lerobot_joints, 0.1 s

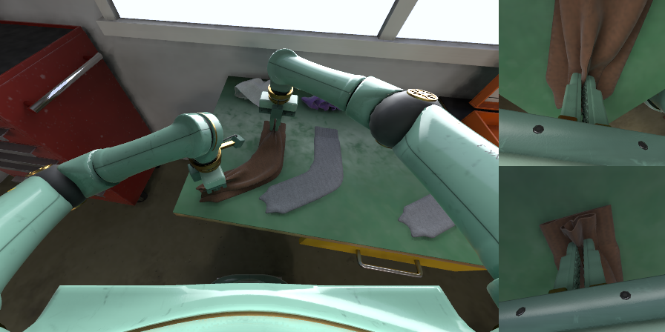R joints 88 8 -86 49 110 -100 83, 629 -88 820, 0 0 -100, -19 -98 0, 7. L joints 62 28 -68 118 110 -135 62, 399 96 821, 0 0 -100, -92 -39 0, 4. Torso joints 258. Base. Head 0 57. Camera 170 0 1279, 54 0 -84, 0 -100 0
{"right_j1.pos": 88.2, "right_j2.pos": 7.6, "right_j3.pos": -86.1, "right_j4.pos": 48.5, "right_j5.pos": 109.6, "right_j6.pos": -99.8, "right_j7.pos": 82.8, "right_grip.pos": 6, "left_j1.pos": 62.3, "left_j2.pos": 28.3, "left_j3.pos": -68.0, "left_j4.pos": 118.1, "left_j5.pos": 110.2, "left_j6.pos": -134.6, "left_j7.pos": 62.2, "left_grip.pos": 4, "t1.pos": 258.4, "forward.pos": 0.0, "left.pos": 0.0, "turn_left.pos": 0.0, "pan.pos": 0.0, "tilt.pos": 57.2}

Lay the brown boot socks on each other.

{"right_j1.pos": 88.0, "right_j2.pos": 7.2, "right_j3.pos": -86.1, "right_j4.pos": 48.0, "right_j5.pos": 109.3, "right_j6.pos": -99.6, "right_j7.pos": 82.5, "right_grip.pos": 7, "left_j1.pos": 61.8, "left_j2.pos": 28.4, "left_j3.pos": -67.8, "left_j4.pos": 117.9, "left_j5.pos": 109.6, "left_j6.pos": -134.4, "left_j7.pos": 61.6, "left_grip.pos": 1, "t1.pos": 258.4, "forward.pos": 0.0, "left.pos": 0.2, "turn_left.pos": 0.0, "pan.pos": 0.2, "tilt.pos": 57.1}
